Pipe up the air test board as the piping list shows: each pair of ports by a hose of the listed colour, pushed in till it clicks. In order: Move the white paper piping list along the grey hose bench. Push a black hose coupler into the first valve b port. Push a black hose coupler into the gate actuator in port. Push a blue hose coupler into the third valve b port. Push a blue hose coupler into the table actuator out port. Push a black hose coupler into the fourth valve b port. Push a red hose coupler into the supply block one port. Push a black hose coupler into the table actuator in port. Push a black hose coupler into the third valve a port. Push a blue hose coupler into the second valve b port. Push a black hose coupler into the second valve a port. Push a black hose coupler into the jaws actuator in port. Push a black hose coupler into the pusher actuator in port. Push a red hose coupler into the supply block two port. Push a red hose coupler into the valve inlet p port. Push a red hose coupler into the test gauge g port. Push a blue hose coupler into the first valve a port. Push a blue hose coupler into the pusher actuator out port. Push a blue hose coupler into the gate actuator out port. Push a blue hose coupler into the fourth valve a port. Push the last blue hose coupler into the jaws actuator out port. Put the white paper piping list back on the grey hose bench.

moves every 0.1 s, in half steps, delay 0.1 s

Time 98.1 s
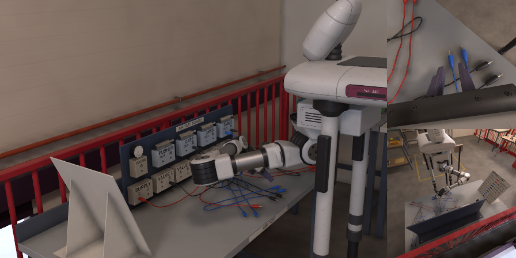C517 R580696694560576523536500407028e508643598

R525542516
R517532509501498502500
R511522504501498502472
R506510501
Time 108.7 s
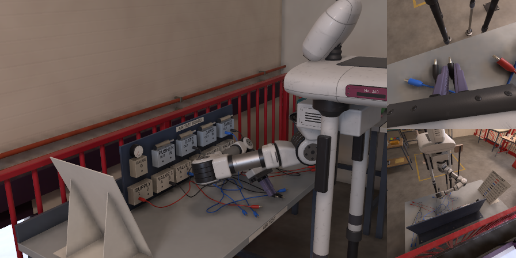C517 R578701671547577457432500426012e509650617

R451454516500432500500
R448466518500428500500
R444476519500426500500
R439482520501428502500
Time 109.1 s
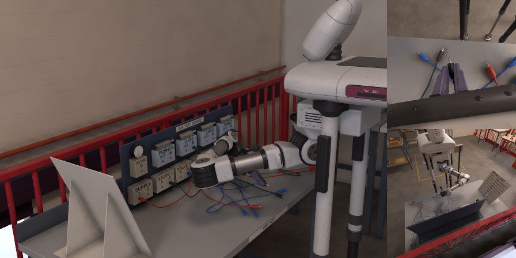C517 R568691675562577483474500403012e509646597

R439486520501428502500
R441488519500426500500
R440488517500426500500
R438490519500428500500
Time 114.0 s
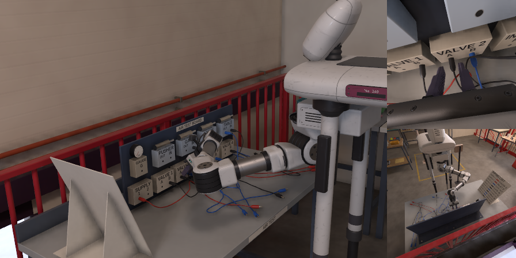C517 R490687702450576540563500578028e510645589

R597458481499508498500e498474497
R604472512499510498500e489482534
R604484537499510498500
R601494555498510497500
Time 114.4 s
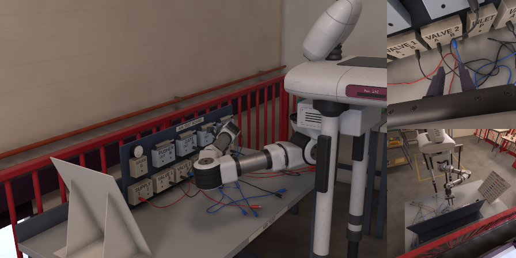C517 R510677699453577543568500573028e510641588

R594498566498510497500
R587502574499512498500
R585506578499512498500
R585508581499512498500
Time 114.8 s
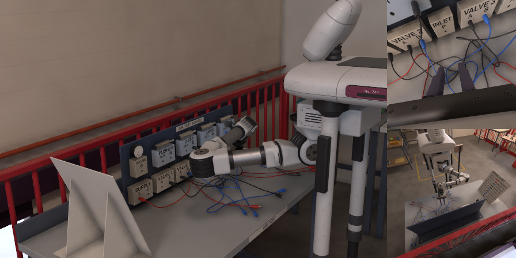C517 R531677712458578546574500568028e507640610

R583508582500512500500
R579512583500512500500
R573514582500512500500
R571516586501512502500
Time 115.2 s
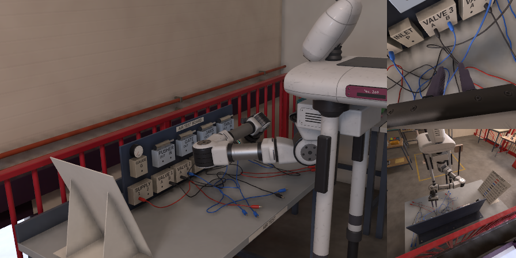C517 R549679730462579549579500561028e511641635

R570516590503512500500
R568518592503512500500
R562520594503510500500
R555524597503510500500
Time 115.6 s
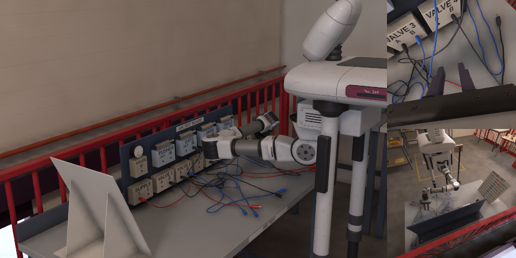C517 R564682750466578552584500554028e520642655

R549526599503510500500
R540528604503510500500
R535528608503510500500
R532526605503510500500
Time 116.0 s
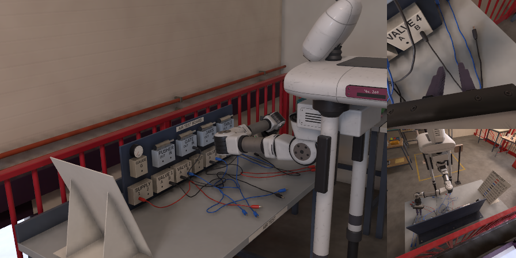C517 R575688772469577555588500548028e533644672

R530522599503508500500
R525516580
R517510556
R507502531
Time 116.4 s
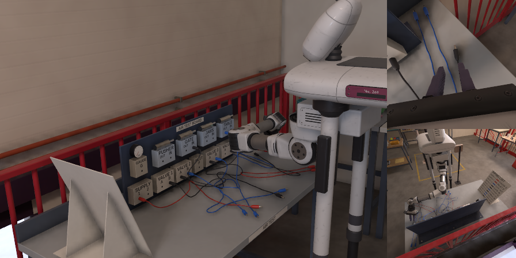C517 R582693792472577557590500544028e548645684

hold
hold
R497500500500502500500
hold
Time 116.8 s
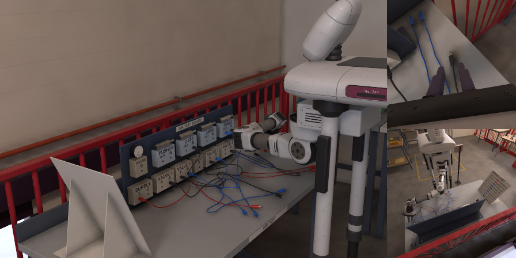C517 R583694796472577558590500544028e551645686

hold
R491524515
R486546527500498500500
R485550530
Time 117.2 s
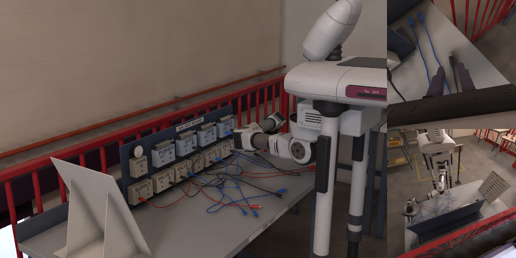C517 R582695797472577558590500543028e552645686

R489542524
R490532516
R493522511501500502472
R497512505
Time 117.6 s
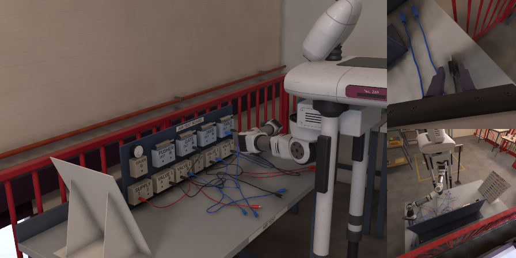C517 R579705802472577557590500544028e557649688

hold
hold
hold
hold
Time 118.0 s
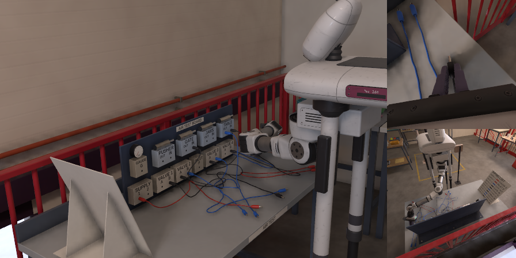C517 R579706803472576558590500544012e557650688

hold
hold
R499474493
R496446483
R492424461500494497500
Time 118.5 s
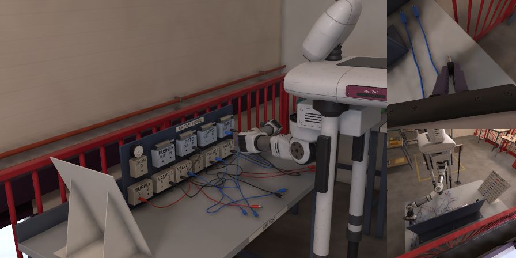C517 R579703802471576558590501544012e556649688

R489416442499488498500e447456476
R485414427500486500500
R481418418500482500500
R474428410497480500500
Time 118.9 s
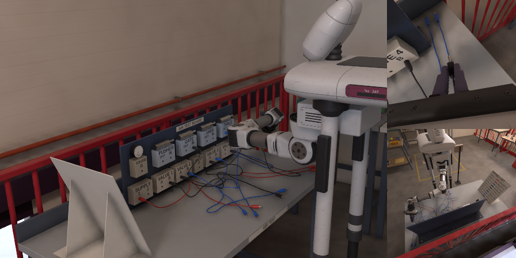C517 R576685789467576556586500551012e545641683

R468438405497480500500
R458446403498478501500
R450454402500478500500
R436460408500478500500
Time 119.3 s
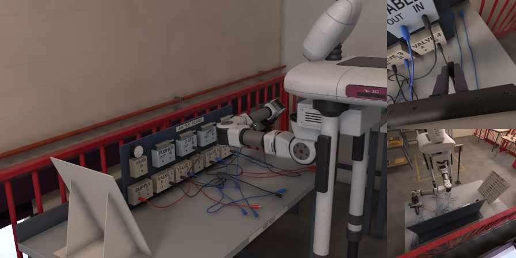C517 R569671768459576550577500563012e533635673

R423470413497478500500
R407482426497480500500
R397496442498482501500
R393504465500484500500
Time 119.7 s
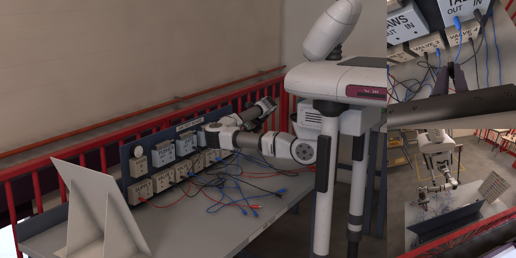C517 R551666751452576543567500574012e522633659

R400504487500488500500
R425504506
R454502516500498500500
R477500513
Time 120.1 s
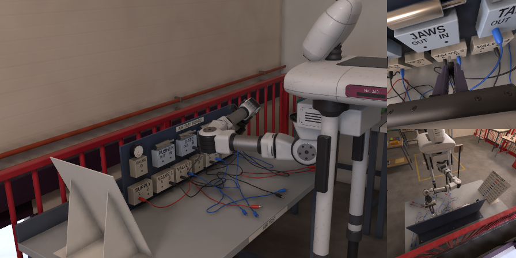C517 R532667749449577540562500579012e516633649

hold
hold
hold
R492500509
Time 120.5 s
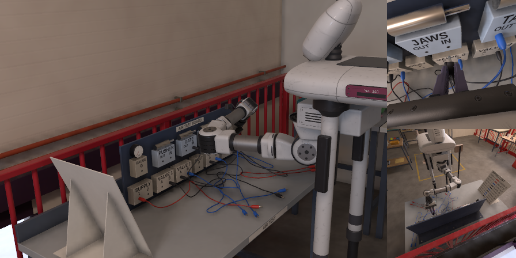C517 R530667750449577540562500579012e516633649

R482500517
R481500518
R481500515
R481498515
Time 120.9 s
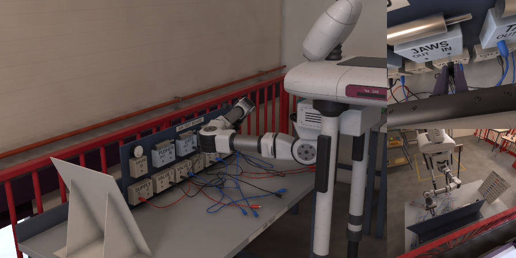C517 R527667753449577540562500579012e516633650

R480498516
R475498520
R473498521
R478498517
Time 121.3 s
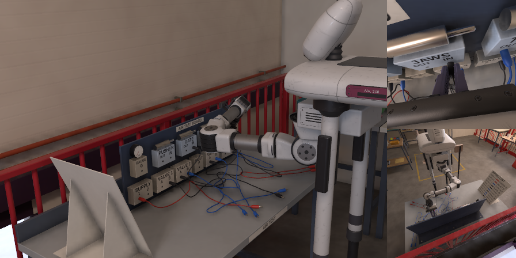C517 R524667756450578539562500579012e517633651

hold
hold
R489498509
R497498502505500503516
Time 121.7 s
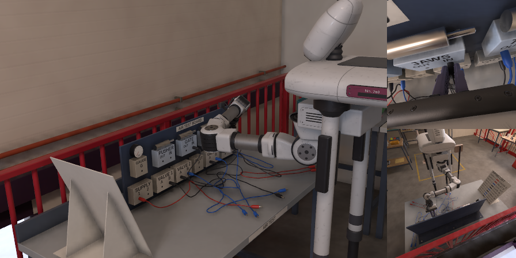C517 R524667756451578538562501579012e517633651

R498498501
hold
hold
hold
hold
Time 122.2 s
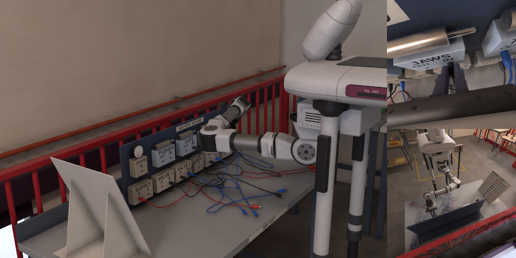C517 R524667756450577539562500579012e517633651

hold
hold
hold
hold
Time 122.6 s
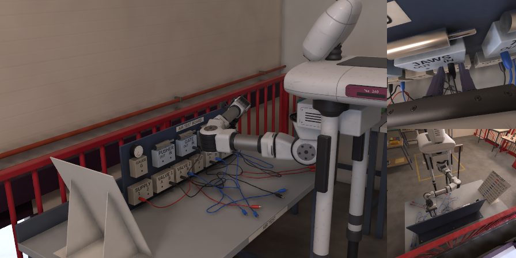C517 R523667756450577540562500579028e517633651

R513482490498508501500
R525464480498520501500
R539458469500538500500
R549466458502556499500
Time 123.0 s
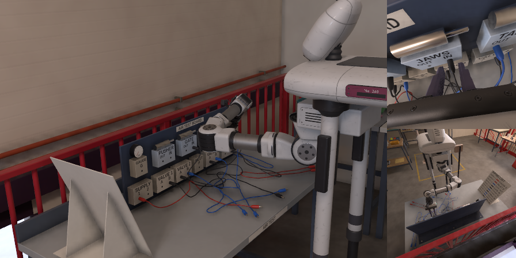C517 R527662753454577544570501572028e515631648

R555480453500566500500
R558494451500570500500
R557506452499572498500
R552514453499574498500
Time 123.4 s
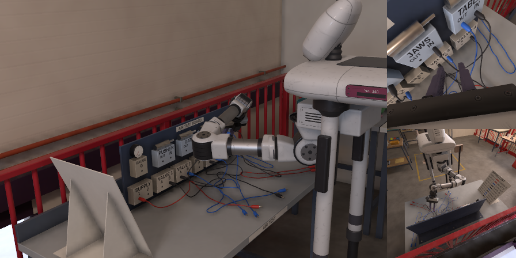C517 R539658743480576561595501530028e509632632

R549520456499574498500
R546522455500574497500e498546443
R545526457500574497500e503550459
R542528456500574500500e506548472
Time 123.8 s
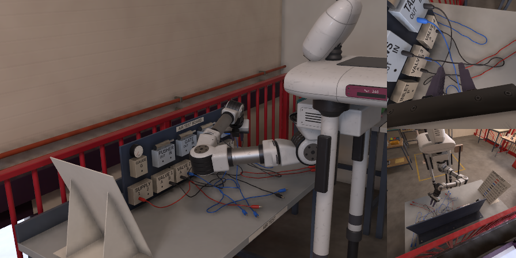C517 R549662733515577562597500476028e508640617

R541530455500574500500
R539530453499572498500
R537532453499572498500
R535532454499574498500
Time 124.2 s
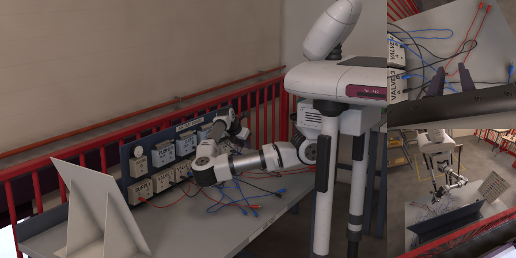C517 R558669723545577546571501429028e509650613

R535532451499574498500
R533532448500574500500
R529534446498572501500
R527534448498572501500
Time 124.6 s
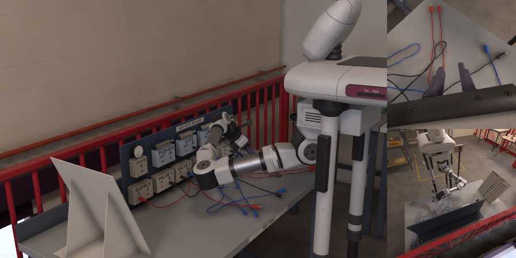C517 R565675712563577515523501403028e511655617

R529532446500572500500
R529532443500572500500
R527534440498572501500e505492542
R527536440498572501500e497460541
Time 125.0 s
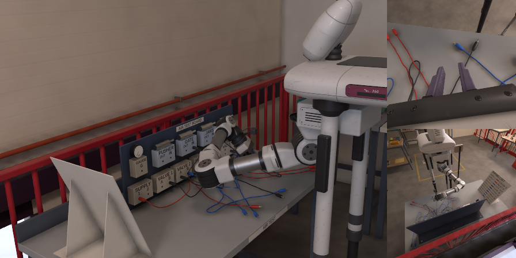C517 R572683700561577481469501405028e512657625

R529538441498568501500e490432536
R529538443500562500500e496442537
R527534453500546500500e503480526
R521528465500528500500e506506513
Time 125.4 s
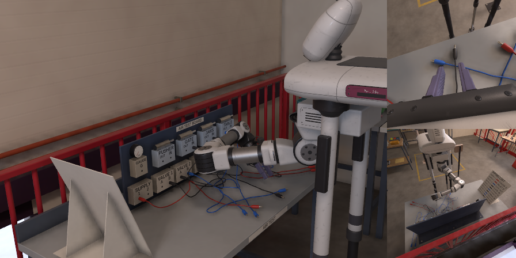C517 R578691688545577454428500430028e511646633

R512516480500512500500e504508505
R505506493
R500500500500500500500
hold
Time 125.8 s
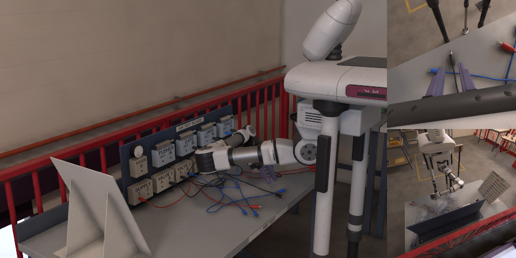C517 R580694684541577450423500437028e512647634

R502504499
R513522487500502500500
R524540473500504500500
R523546471
R517542476500502500500
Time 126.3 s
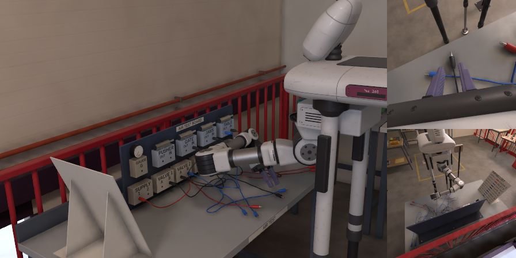C517 R583698681540577450422500438028e512650634

R510532484
R507522489500500500472
hold
R502502499
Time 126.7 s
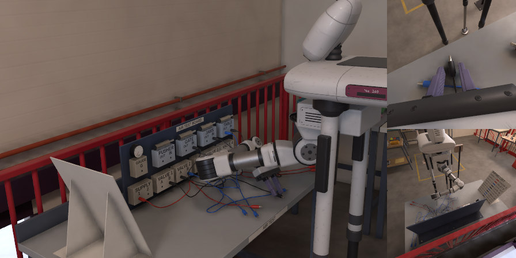C517 R585706677539577449421500439028e513654632

R500500500
hold
hold
hold
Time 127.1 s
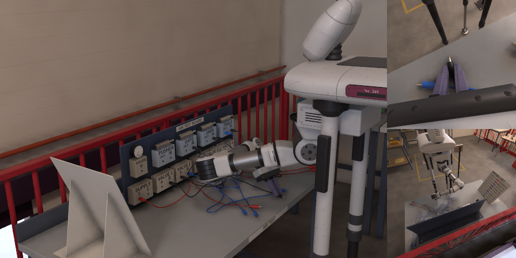C517 R586706677539577449421500439012e513654632

hold
R497476500500496500500
R490450500500486500500
R477438503500466500500
R465438505499448498500
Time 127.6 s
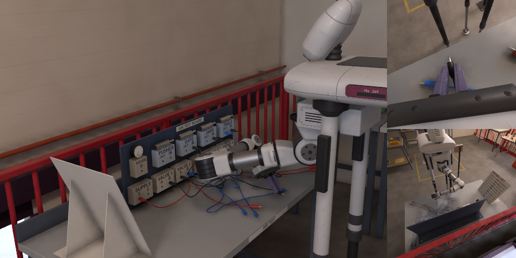C517 R585701677542577451424500435012e512652629

R454444506499436498500
R448452506499432498500
R444460507500430500500
R442466508500430500500
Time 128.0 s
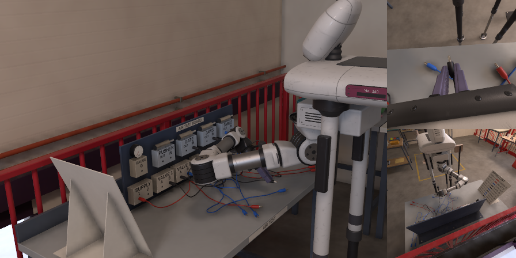C517 R575689678559576474460500408012e508647609

R441468506500430497500
R438470506502430499500
R437476504500430500500
R434478507500430500500
